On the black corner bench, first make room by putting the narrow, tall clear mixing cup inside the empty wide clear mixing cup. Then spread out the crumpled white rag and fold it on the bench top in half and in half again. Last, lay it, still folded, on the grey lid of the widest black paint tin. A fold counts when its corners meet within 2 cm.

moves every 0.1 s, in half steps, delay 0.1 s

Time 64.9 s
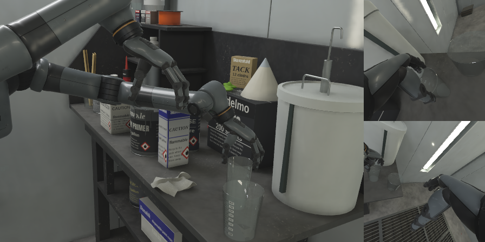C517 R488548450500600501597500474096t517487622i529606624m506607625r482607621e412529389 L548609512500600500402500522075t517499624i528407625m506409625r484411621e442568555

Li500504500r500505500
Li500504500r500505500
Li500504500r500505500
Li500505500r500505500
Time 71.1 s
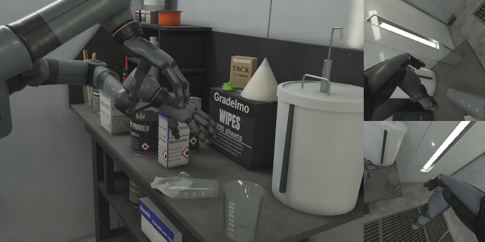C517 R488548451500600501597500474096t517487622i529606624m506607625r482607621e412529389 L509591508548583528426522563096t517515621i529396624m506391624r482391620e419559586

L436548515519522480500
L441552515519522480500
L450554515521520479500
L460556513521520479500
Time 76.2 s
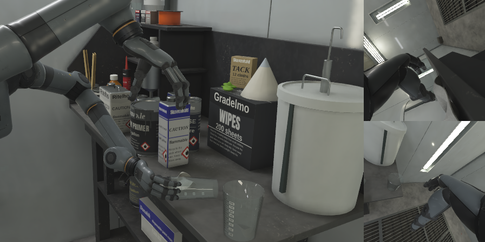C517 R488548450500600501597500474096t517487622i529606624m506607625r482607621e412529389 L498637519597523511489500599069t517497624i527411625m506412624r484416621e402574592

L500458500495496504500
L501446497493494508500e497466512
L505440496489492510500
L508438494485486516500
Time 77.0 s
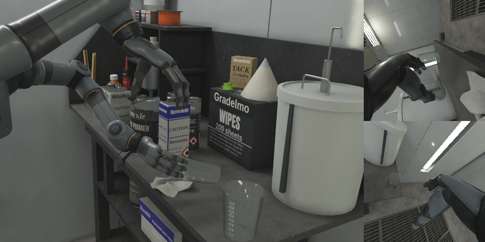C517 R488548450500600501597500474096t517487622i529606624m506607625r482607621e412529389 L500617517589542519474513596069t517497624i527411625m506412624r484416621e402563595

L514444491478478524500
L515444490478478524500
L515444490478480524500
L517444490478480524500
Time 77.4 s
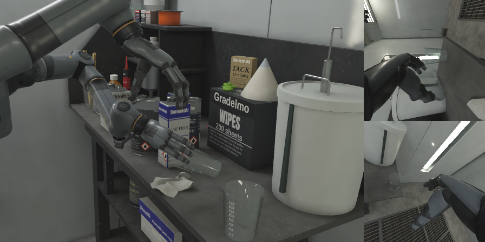C517 R488548450500600501597500474096t517487622i529606624m506607625r482607621e412529389 L503606515576560523456521587069t517497624i527411625m506412624r484416621e406554594

L518448487480480523500
L519450484480480523500
L521450483480480523500
L526448481478480524500
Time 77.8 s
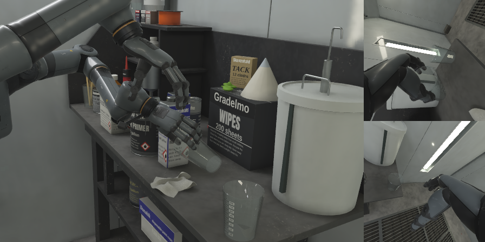C517 R488548450500600501597500474096t517487622i529606623m506607625r482607621e412529389 L506595513561576523440525576069t517497624i527411625m506412624r484416621e411548592

Re500500500 L529448477478480524500e540492477
L530450475478480524500
L532452474481480525500
L535454470480480523500
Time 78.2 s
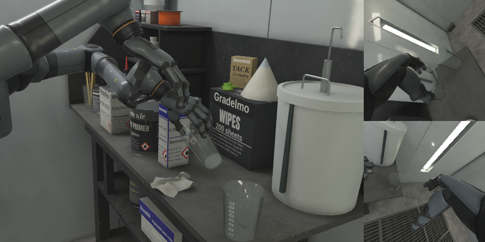C517 R488548450500600501597500474096t517487622i529606624m506607625r482607621e412529389 L512584508543589517425524561069t517497624i527411625m506412624r484416621e419547587

L536454469478480524500
L538460468480480523500
L540462468480480523500
L539468466479480521500
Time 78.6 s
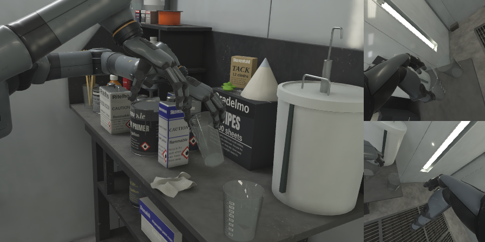C517 R488548450500600501597500474096t517487622i529606624m506607625r482607621e412529389 L519575501523597507413518546069t517497624i527411625m506412624r484416621e430549578

L540474463481482520500
L551478454484484517500
L563482441486486513500
L571490431488488512500
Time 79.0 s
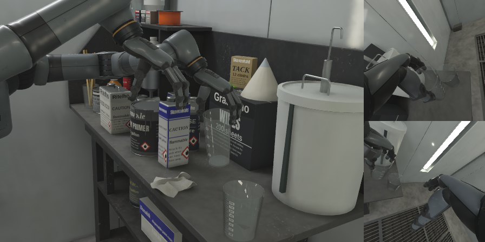C517 R488548451500600501597500474096t517487622i529606624m506607625r482607621e412529389 L528569493507600495405508531069t517497624i527411625m506412624r484416621e440550565

L571498431488488512500
L559500443491490509500
L541500460494492505500
L520500482
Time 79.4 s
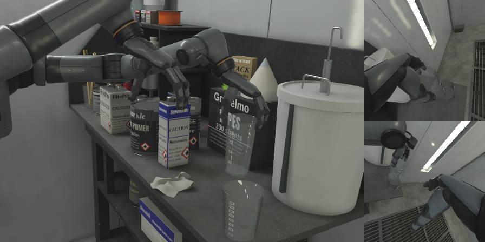C517 R489548450500600501597500474096t517487622i529606623m506607625r482607621e412529389 L542568478497599486403500523069t517497624i527411625m506412624r484416621e449548542

hold
hold
hold
hold
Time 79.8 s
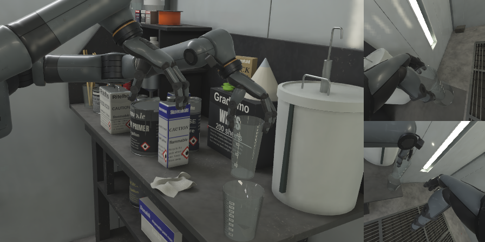C517 R488548450500600501597500474096t517487622i529606624m506607625r482607621e412529389 L545568476497599485402500521069t517497624i527411625m506412624r484416621e450547537

hold
L501498497
hold
hold
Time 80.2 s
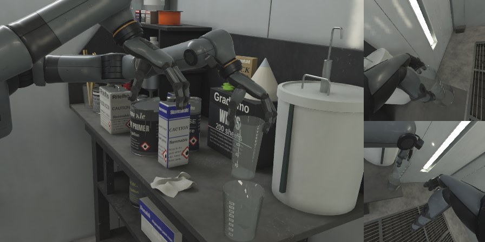C517 R488548450500600501597500474096t517487622i529606624m506607625r482607621e412529389 L545568476497599485402500521069t517497624i527411625m506412624r484416621e450547537

hold
L499522498
L499546498e499514512
L499570498
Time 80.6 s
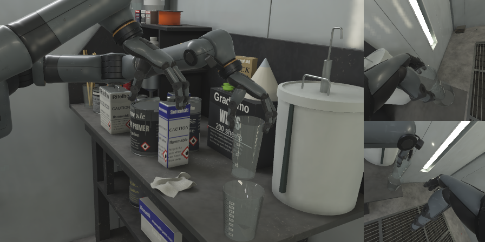C517 R488548450500600501597500474096t517487622i529606624m506607625r482607621e412529389 L545570476497599485402500521069t517497624i527411625m506412624r484416621e450548537

L499586498498500501500
L496598497
L496594497
L499586498
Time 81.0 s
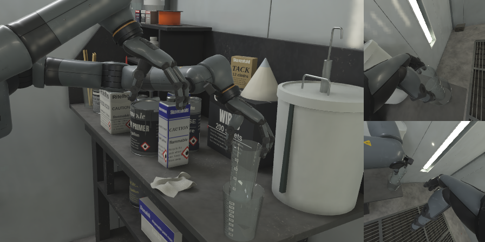C517 R488548450500600501597500474096t517487622i529606623m506607625r482607621e412529389 L545587475497599484402500521069t517497624i527411625m506412624r484416621e449555540

L499570498
L497554499
L497538499
L500532500
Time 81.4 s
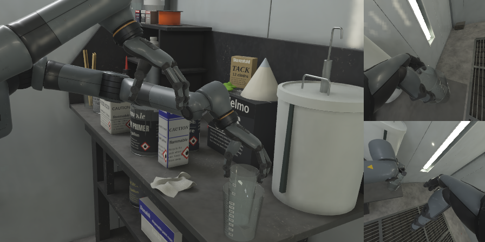C517 R488548450500600501597500474096t517487622i529606624m506607625r482607621e412529389 L545603475496599484402500521069t517497624i527411625m506412624r484416621e448563540

L500526500
L498518501
hold
hold
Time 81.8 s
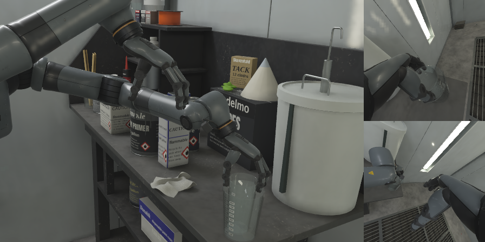C517 R488548450500600501597500474096t517487622i529606623m506607625r482607621e412529389 L545609475497599484402500521069t517497624i527411625m506412624r484416621e448565539

L500500500
Lt500492500i500505500m500504500
Lt500497500i500502500m500501500
Lt500501500i500499500m500499500
Lt500501500i500498500m500499500r500498500
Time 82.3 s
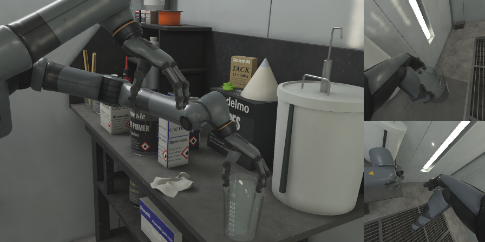C517 R488548450500600501597500474096t517487622i529606623m506607625r482607621e412529389 L545609475497599485402500521070t517498624i527411624m506412624r484416621e448565539

Lt500501500i500498500m500498500r500497500
Lt500502500i500498500m500497500r500496500
Lt500503500i500497500m500496500r500496500
hold
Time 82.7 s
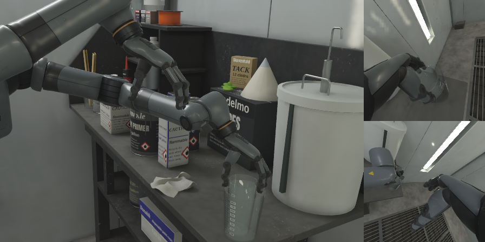C517 R488548450500600501597500474096t517487622i529606624m506607625r482607621e412529389 L545609475497599484402500521075t516500624i528408625m506409624r484414621e448565539

Lm500499500
hold
L500496500t500502500i500497500m500497500r500496500
L500476500t500507500i501493500m500492500r499486500
L498454501t500501500i500498500m500497500r499492500e503476510
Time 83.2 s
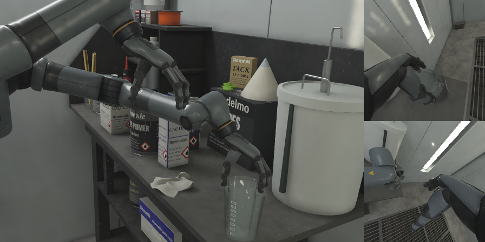C517 R488548450500600501597500474096t517487622i529606624m506607625r482607621e412529389 L545609475497599485402500521082t516503624i528404625m506406624r484410621e448565539

L494446505500498500500
L490448511500494500500
L483462519503482501500r500501500
L477480526505470502500
